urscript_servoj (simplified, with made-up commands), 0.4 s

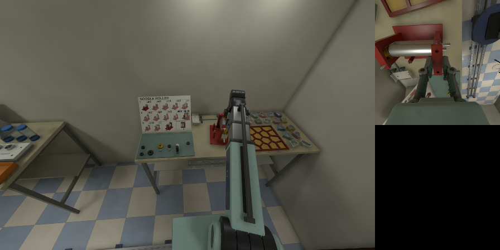R joints 14 103 78 77 0 -102 -94, 634 -150 195, 1 0 -100, -98 18 -1, 21. Torso joints 605. Base. Camera 37 165 791, 72 -5 -69, -6 -100 0
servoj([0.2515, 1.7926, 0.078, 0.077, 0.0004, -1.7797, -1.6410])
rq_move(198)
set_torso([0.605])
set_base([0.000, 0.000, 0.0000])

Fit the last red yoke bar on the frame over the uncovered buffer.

servoj([0.2508, 1.7840, 0.078, 0.077, -0.0002, -1.7710, -1.6400])
rq_move(224)
